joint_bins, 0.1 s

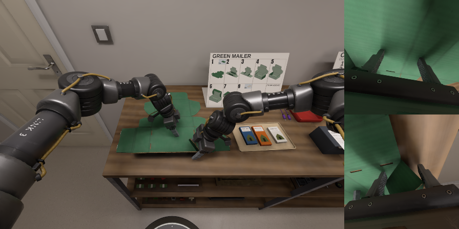R joints 86 28 -115 110 -44 -7 75, 453 -99 27, 0 37 -93, -100 -1 0, 74. L joints 82 3 -107 65 -53 8 65, 580 -22 17, 0 -34 -94, 100 1 0, 80. Torso joints 799. Base. Head 0 49. Camera 125 0 633, 66 0 -75, 0 -100 0

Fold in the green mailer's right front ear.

128 126 128 128 127 127 130 78 128 128 128 128 128 128 128 185 128 128 128 128 128 128
